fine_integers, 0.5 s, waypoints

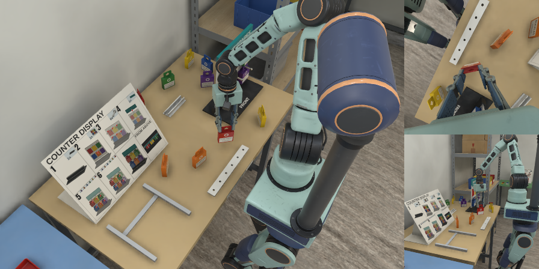R 332 -122 947, -9 8 -99, 71 71 0, 39. Base. Camera -75 672 2018, 34 -52 -79, -84 -55 0
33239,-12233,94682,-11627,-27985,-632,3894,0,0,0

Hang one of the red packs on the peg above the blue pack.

33109,-12163,96473,-16879,-25392,-869,3137,-5,6,0
